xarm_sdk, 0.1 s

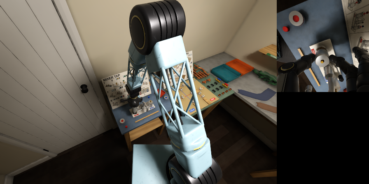R 518 245 82, 6 0 -100, 99 9 6, 37, tips 0 -33 175, 30 94 176, 0 28 178, -30 94 176. Base. Camera 16 205 906, 64 1 -77, 1 -100 0
arm.set_servo_cartesian([518.0, 245.1, 81.9, 176.8, 0.2, 95.3])
arm.set_gripper_position(209)
arm.move_thumb(0.0, -32.8, 175.4)
arm.move_index(30.3, 94.4, 176.2)
arm.move_middle(0.0, 27.9, 177.6)
arm.move_ring(-30.3, 94.0, 176.1)
base.move(0.0, 0.0, 0.0)

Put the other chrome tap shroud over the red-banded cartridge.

arm.set_servo_cartesian([518.0, 245.3, 73.5, 176.8, 0.2, 95.3])
arm.set_gripper_position(127)
arm.move_thumb(0.0, -13.7, 169.7)
arm.move_index(30.3, 94.0, 176.3)
arm.move_middle(0.0, 0.3, 167.3)
arm.move_ring(-30.3, 94.1, 176.0)
